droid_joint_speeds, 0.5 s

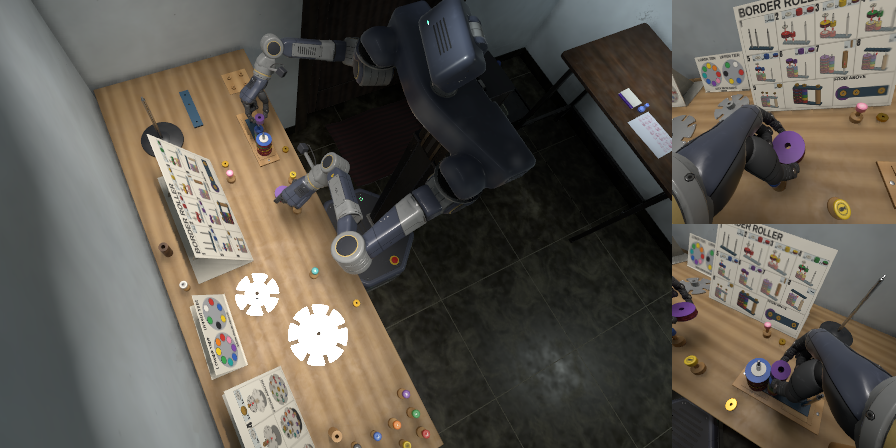R joints -72 -50 96 98 85 -73 -18, 377 -377 155, -5 42 -91, 99 12 0, 16, tips 15 26 125, 15 69 125, 7 45 64, -10 42 57, -22 41 52. L joints 2 70 -111 100 22 -85 145, 410 -91 120, 15 -39 -91, -93 -38 0, 33, tips 15 -14 124, 15 -79 125, 6 -45 63, -10 -43 56, -22 -41 51. Torso joints 650. Base. Camera 656 430 1393, -26 -26 -93, -89 44 13

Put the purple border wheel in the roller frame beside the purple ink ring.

[-0.02, 0.02, 0.00, -0.02, -0.02, 0.03, 0.00, 0.99, 0.000, 0.000, 0.000, 0.000, 0.000, 0.000, 0.000, 0.000, 0.000, 0.000, 0.000, 0.000, 0.000, 0.000, 0.000, 0.00, 0.00, 0.00, 0.00, 0.00, 0.00, 0.00, 0.82, 0.000, 0.000, 0.000, 0.000, 0.000, 0.000, 0.000, 0.000, 0.000, 0.000, 0.000, 0.000, 0.000, 0.000, 0.000, 0.000, 0.000, 0.000, 0.000]
